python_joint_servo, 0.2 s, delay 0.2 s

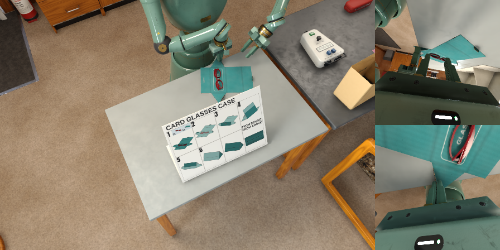R joints 32 9 -68 106 76 -133 -60, 300 5 16, 0 0 -100, 4 -100 0, 0. L joints 29 49 -50 112 99 -66 -35, 372 112 74, 0 -71 -71, 100 0 0, 36. Torso joints 324. Base. Camera 1178 -553 1201, -45 17 -88, 45 89 -6
right.servo_j([0.552, 0.156, -1.186, 1.843, 1.320, -2.328, -1.042])
right.gripper.move(0.000)
left.servo_j([0.512, 0.847, -0.874, 1.953, 1.735, -1.144, -0.614])
left.gripper.move(0.036)
torso.move(0.324)
base.move(0.000, 0.000, 0.000)

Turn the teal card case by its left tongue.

right.servo_j([0.552, 0.120, -1.152, 1.792, 1.306, -2.322, -0.901])
right.gripper.move(0.001)
